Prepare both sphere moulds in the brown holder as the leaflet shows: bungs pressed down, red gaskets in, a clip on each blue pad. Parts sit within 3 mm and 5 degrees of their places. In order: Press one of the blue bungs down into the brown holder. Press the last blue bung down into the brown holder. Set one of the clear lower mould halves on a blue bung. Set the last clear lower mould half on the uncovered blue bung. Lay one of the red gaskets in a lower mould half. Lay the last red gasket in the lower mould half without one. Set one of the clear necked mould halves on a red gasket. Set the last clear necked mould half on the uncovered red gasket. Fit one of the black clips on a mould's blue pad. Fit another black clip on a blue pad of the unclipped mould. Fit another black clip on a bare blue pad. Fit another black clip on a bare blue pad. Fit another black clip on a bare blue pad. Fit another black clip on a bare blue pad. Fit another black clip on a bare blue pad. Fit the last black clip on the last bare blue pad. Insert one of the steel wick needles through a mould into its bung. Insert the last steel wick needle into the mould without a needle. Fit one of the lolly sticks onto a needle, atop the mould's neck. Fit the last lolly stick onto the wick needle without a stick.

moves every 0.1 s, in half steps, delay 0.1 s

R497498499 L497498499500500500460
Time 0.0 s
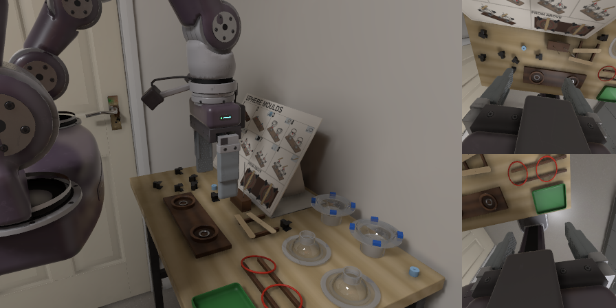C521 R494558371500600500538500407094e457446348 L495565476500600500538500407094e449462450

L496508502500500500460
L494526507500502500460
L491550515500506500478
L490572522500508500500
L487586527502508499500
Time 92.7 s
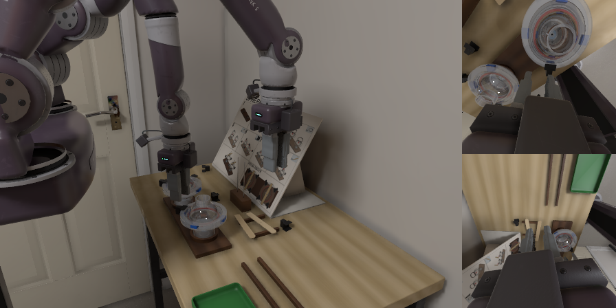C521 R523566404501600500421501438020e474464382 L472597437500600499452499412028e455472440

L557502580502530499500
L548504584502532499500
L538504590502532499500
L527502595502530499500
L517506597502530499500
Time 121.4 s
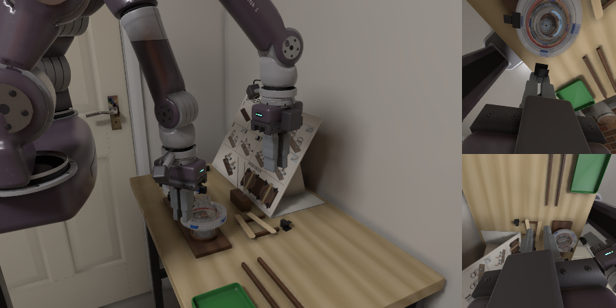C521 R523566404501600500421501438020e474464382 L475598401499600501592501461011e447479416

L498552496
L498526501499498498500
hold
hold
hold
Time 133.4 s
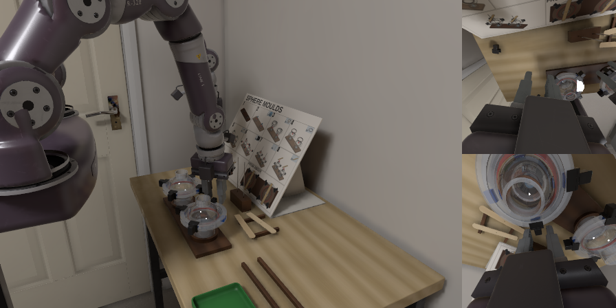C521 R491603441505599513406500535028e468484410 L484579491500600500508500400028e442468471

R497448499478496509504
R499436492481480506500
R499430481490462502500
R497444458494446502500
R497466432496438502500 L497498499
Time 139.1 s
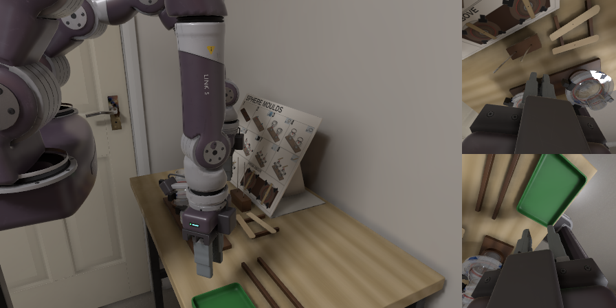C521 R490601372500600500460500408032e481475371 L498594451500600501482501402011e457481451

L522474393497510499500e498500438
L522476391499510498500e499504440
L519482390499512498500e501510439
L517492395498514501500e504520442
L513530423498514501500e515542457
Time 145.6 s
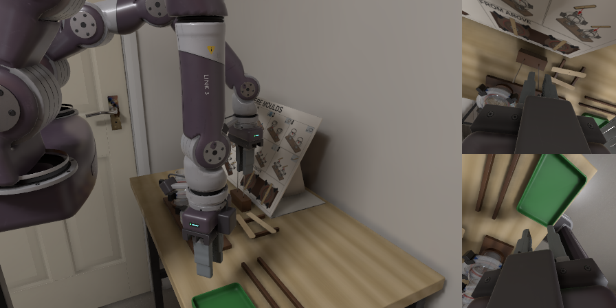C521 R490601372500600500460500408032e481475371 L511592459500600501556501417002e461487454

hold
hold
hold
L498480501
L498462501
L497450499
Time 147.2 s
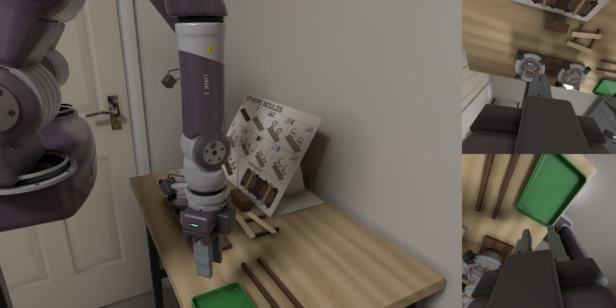C521 R490601372500600500460500408032e481475371 L480563463501600500544500410001e433456455

L454494504
L475502502
hold
hold
hold
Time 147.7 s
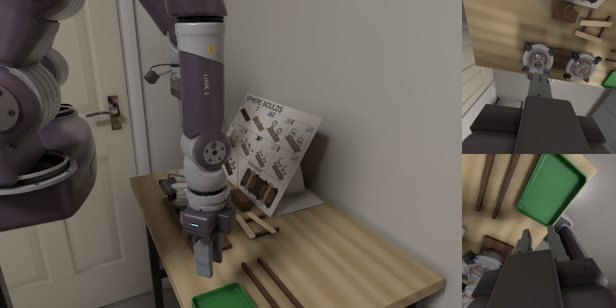C521 R490601372500600500460500408032e481475371 L472562464501600501542500409001e426452455

hold
hold
L497498499
hold
L497498499
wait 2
L484500494
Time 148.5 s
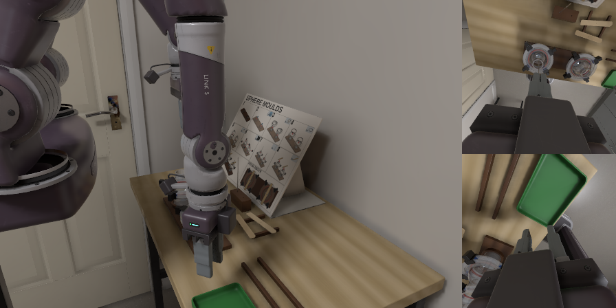C521 R490601372500600500460500408032e481475371 L472561464500600501542500409001e426452454

L471504488
L471518488
L484532492500502500500
L492548497
L497560499
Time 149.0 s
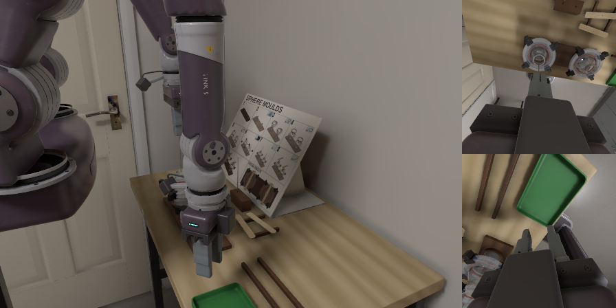C521 R490601372500600500460500408032e481475371 L467568461500600501541501409001e428454454

L498568501
L496570500
L496556500
L497540499
L497528499
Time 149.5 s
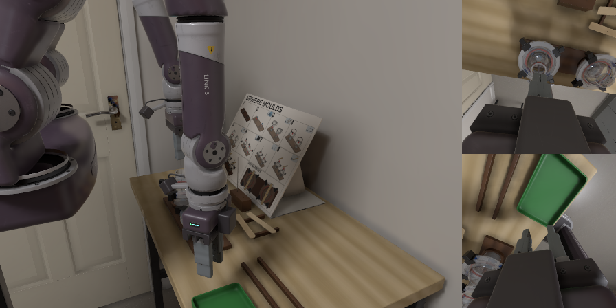C521 R490601372500600500460500408032e481475371 L467584461500600501541501409001e439463456

L497520499
L498510501
hold
hold
L497498499
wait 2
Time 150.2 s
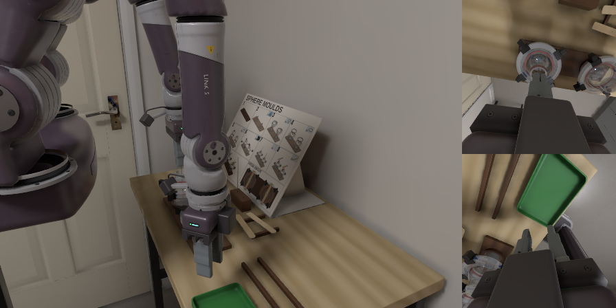C521 R490601372500600500460500408032e481475371 L467587461500600501541500409001e441465456

L498506501
L498510501
L503508503
L509502505
hold
L501498502500500500519
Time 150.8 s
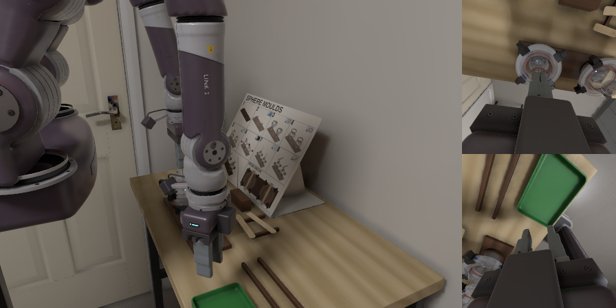C521 R490601372500600500460500408032e481475371 L468589462500600501541500409001e442467457

hold
hold
hold
hold
hold
L497482499
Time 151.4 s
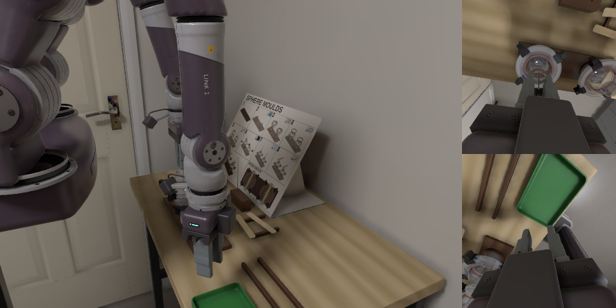C521 R490601372500600500460500408032e481475371 L468589462500600501541501409020e442467457

L497464499
L497452499
L501452502
L524460505500496500500
L550472510498490501500
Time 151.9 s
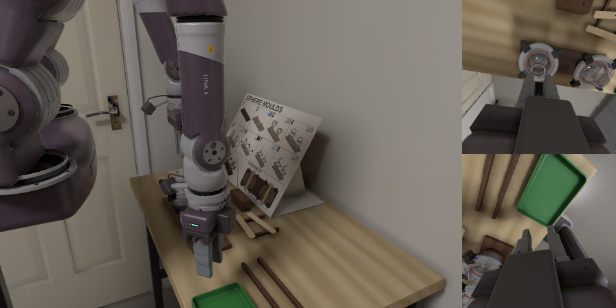C521 R490601372500600500460500408032e481475371 L469579462500600501541500409020e437461456

L573486513498488501500
L588498513500488500500
L595504514500488500500
L590504514499490498500
L584506515501490497500
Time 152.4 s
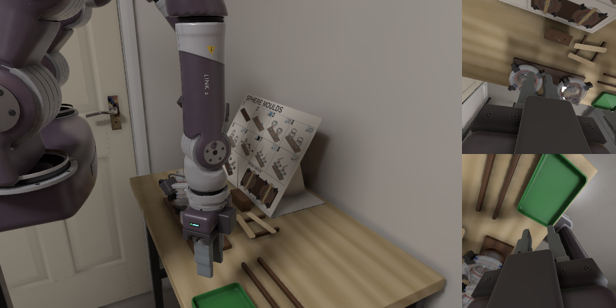C521 R490601372500600500460500408032e481475371 L491577466499600500551500414020e445467457

L574510512501490497500
L553516508
L533518506501496497500
L512512504
hold
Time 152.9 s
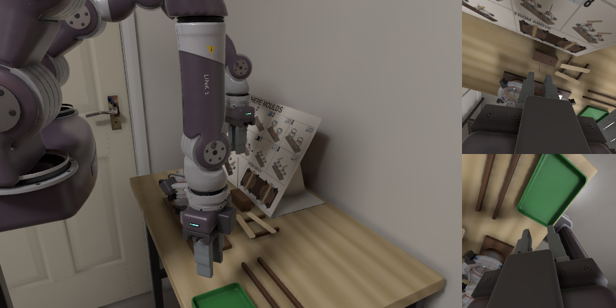C521 R490601372500600500460500408032e481475371 L506581468500600500556500417020e455478459

L497498499499500498500
hold
hold
L499514503
L499530503
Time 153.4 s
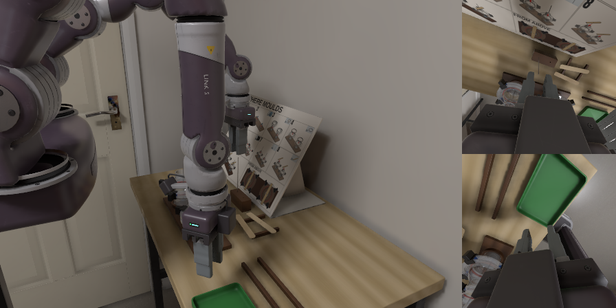C521 R490601372500600500460500408032e481475371 L507582468500600500556500417020e455479459

L498538501
L498536501
L498532501
L498526501
L498514501
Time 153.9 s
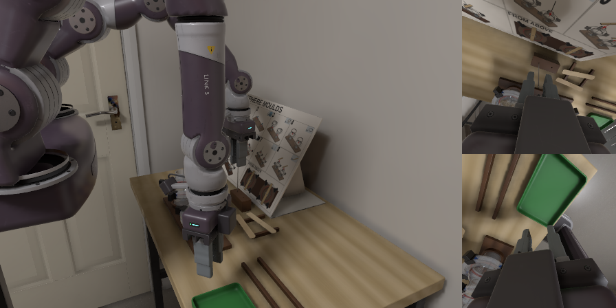C521 R490601372500600500460500408032e481475371 L507592468500600500556500417020e458485460

L498504501
hold
hold
L497498499500500500480
hold
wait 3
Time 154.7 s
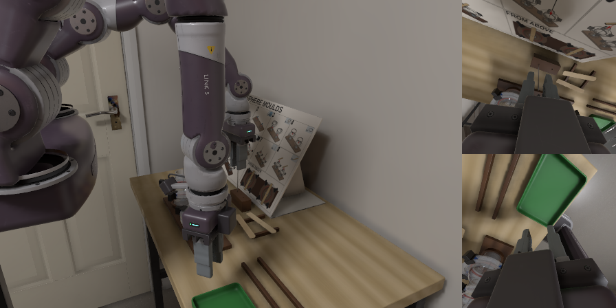C521 R490601372500600500460500408032e481475371 L507593468500600500556500417011e459485460

hold
hold
hold
L498480501
L498462501
L498448501
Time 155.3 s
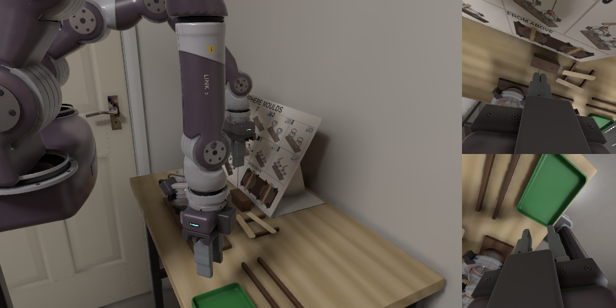C521 R490601372500600500460500408032e481475371 L507590468500600500556500417001e458484460

L497446497
L489446479500504500500
L480450458500506500500
L472454438501508502500
L466456423501508502500
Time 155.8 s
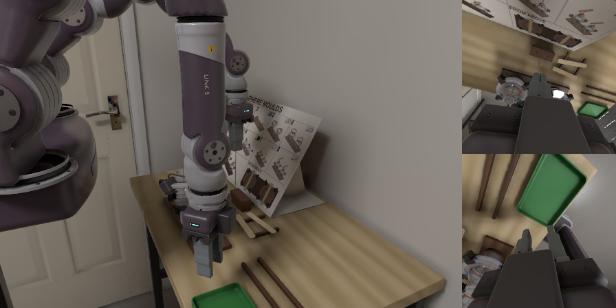C521 R490601372500600500460500408032e481475371 L504577462501600500554500416001e453474457

L463458416500510500500
L463460416498510501500
L463460416499508503500
L463460416499508503500
L463464418498510501500
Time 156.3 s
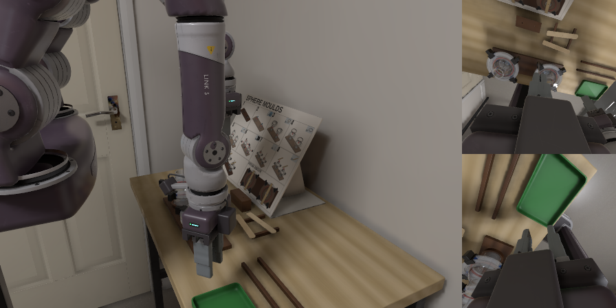C521 R490601372500600500460500408032e481475371 L495566440500600501547501412001e443464445

L465470426498510501500
L473486446
L483500466498504501500
L493504483
hold
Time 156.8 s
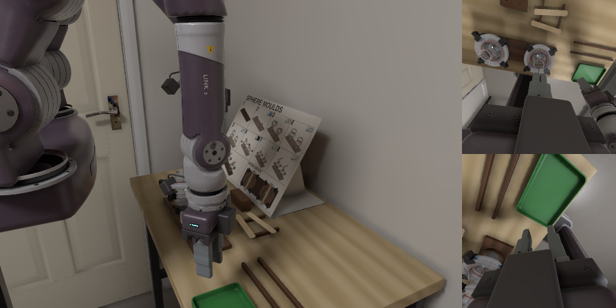C521 R490601372500600500460500408032e481475371 L489562425500600500541500409001e437459437

hold
hold
L482500494
L473504487
L476516488
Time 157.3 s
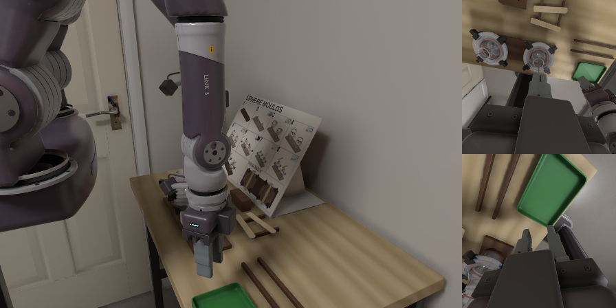C521 R490601372500600500460500408032e481475371 L487562424500600500541500409001e436459436

L484532494
L493550499
L498562501
L498566501
L498566501
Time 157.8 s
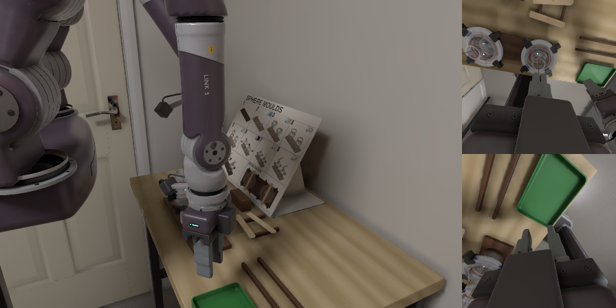C521 R490601372500600500460500408032e481475371 L485576423500600500541500409001e442465434

L496556500
L496542500
L498528501
L496518502
L496510502
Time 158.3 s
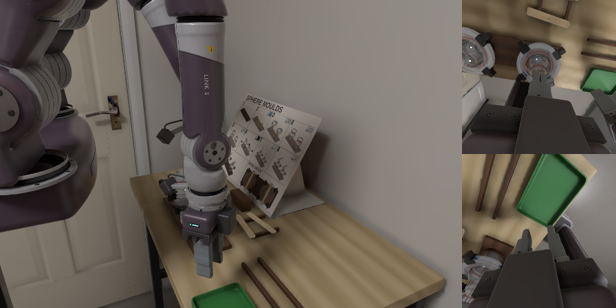C521 R490601372500600500460500408032e481475371 L485587423500600500541500409001e447471433

hold
hold
hold
L498504501
L498510501
L503508503
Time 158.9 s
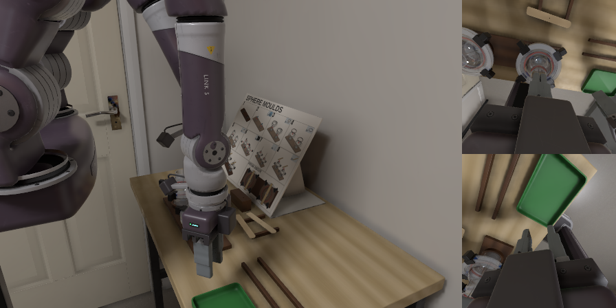C521 R490601372500600500460500408032e481475371 L485588423500600500541500409001e448472433

L509502505
hold
L501498502500500500519
hold
hold
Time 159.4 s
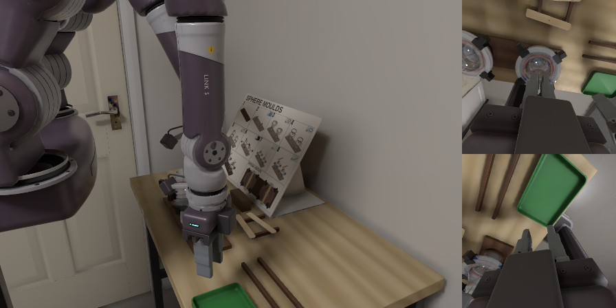C521 R490601372500600500460500408032e481475371 L486589423499600500541500409020e449474433

hold
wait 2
L498482501
L498466501
L496454502
L493448505
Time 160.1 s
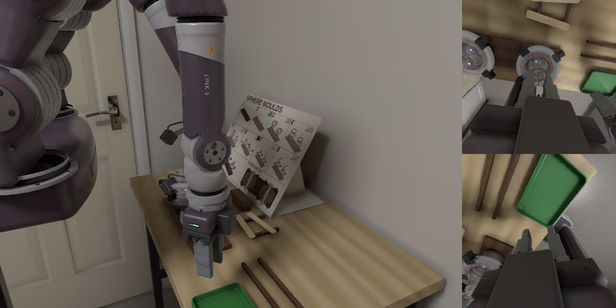C521 R490601372500600500460500408032e481475371 L486586423500600500541500409020e447472433

L485448526
L472454553
L461460577
R498496505500502500500 L452466592502500499500
R505488517500508500500 L448468598
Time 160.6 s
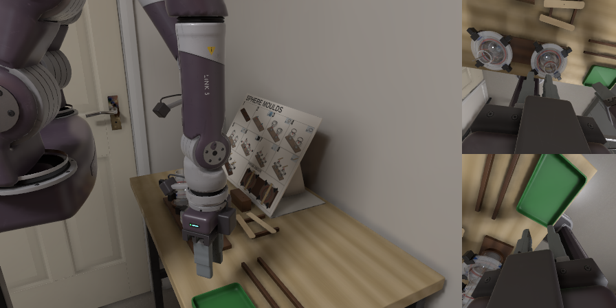C521 R490601372500600500460500408032e481475371 L480572435500600500541499409020e436459443

R513480536500518500500 L448470598
R521484565500528500500 L447472596
R530492592500534500500 L446470599
R533496605500536500500 L448470598
R537498608500538500500 L447470596
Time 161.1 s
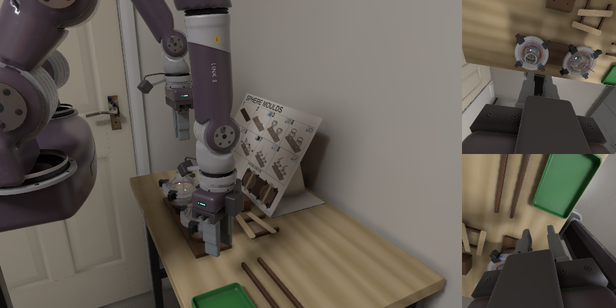C521 R495598385500600499443499418032e482473381 L468565459501600500541499409020e425453453

R537498608502538499500 L447470596
R537496608502538499500 L449470595
R536498606502536499500 L451470594
R536504602502538499500 L449470595
R530528587502542499500 L450470597
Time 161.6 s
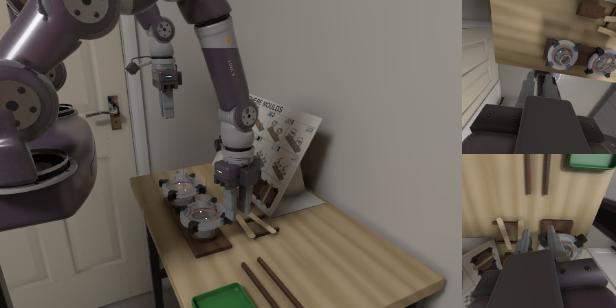C521 R506598417499600499417499445032e480480400 L454557487501600499541499409020e412448462

R521552567502540499500 L453472589
R512558534504528498500 L462478570
R504548509504514498500 L473484548
R500528496 L484490524
hold
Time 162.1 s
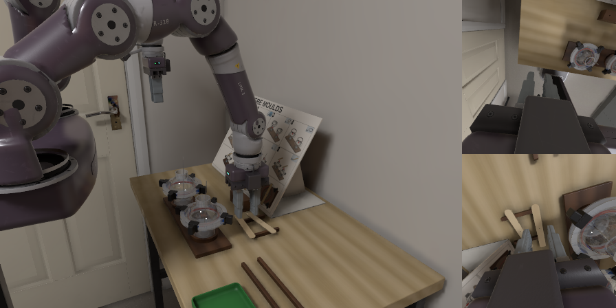C521 R510609429499600499406499467032e483492406 L445551505501600500541499409020e408448467

hold
R499498498
hold
hold
L499498498
R499498498 L501498497
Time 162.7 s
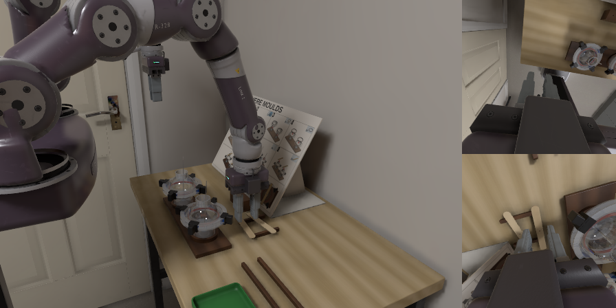C521 R510611429499600500405499467032e483493406 L444551506500600500541500409020e408448467

hold
hold
hold
R501514497499500498500
R501530497
R501534497
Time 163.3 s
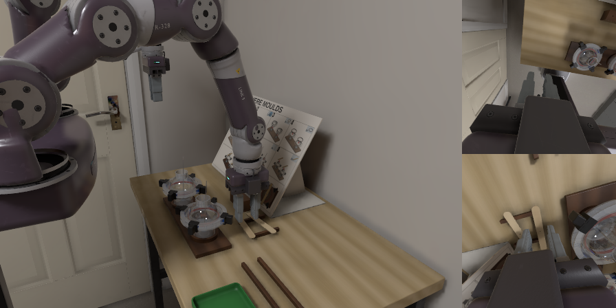C521 R510612429500600500405500467032e483494407 L444551506500600500541500409020e408448467

R501528497
R498520496
R497510497
hold
R499498498
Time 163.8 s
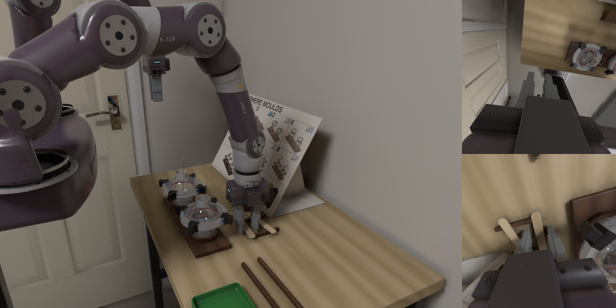C521 R511619429500600499405500467032e485500408 L444551506500600500541500409020e408448467

R499498498500502500468
hold
hold
hold
hold
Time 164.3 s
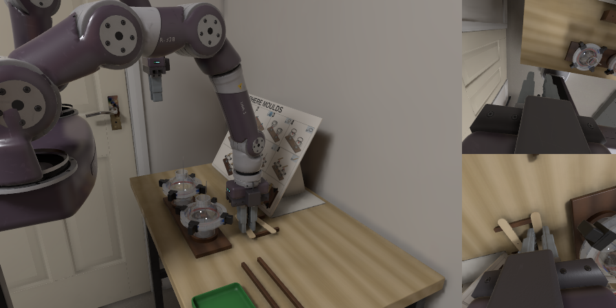C521 R511619429500600499405500468015e485500408 L444551506500600500541500409020e408448467

hold
R499484498
R499468498500496500500
R498452496500480500500
R500442496500460500500
R500432496500446500500
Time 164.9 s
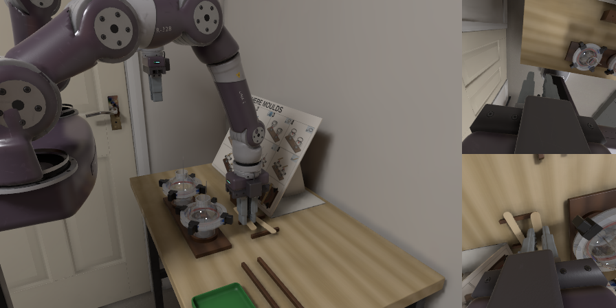C521 R511611429501600500409501459015e483495407 L444551506500600500541500409020e408448467

R499422498500440500500
R500420500498438501500
R499422498499438503500
R495422498499436503500
R490426496500436500500
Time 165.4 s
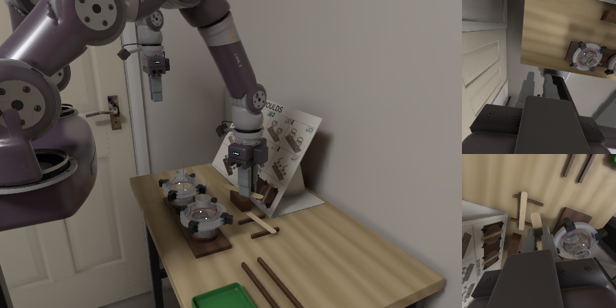C521 R511591428501600500445501416015e478480402 L444551506500600500541500409020e408448467

R480436493500438500500
R468444490498438501500
R454458483498436501500
R443472478499436503500
R439488478499438503500
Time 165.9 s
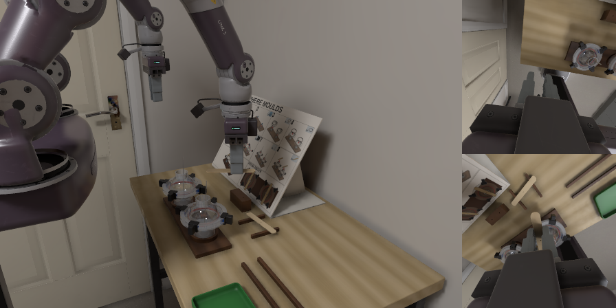C521 R501576425501600500507500400015e467465396 L444551506500600500541500409020e408448467

R442504481498444501500
R457518485500456500500
R477524492501470502500
R494516496501486502500
R498506496
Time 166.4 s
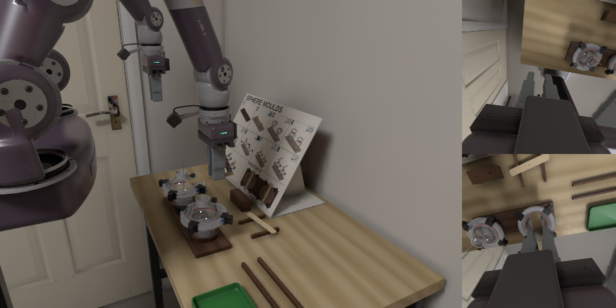C521 R492580422500600500541500409015e465464396 L444551506500600500541500409020e408448467

hold
hold
R493498503
R489500509
R488502512500498500500
